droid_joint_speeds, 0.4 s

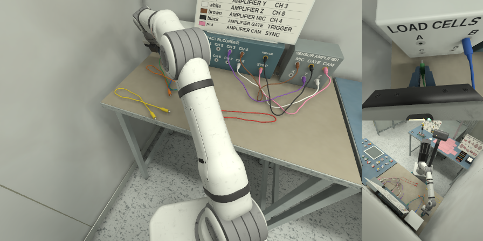R joints -13 43 59 -26 57 55, 813 86 50, 44 -28 -85, -53 -85 0, 11. Torso joints 307. Base. Head -10 49. Camera 0 137 475, 64 -11 -76, -17 -98 0

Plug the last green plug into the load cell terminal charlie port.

[0.04, 0.05, -0.10, 0.03, 0.03, -0.06, 1.00, 0.000, 0.000, 0.000, 0.000, 0.00, 0.00]
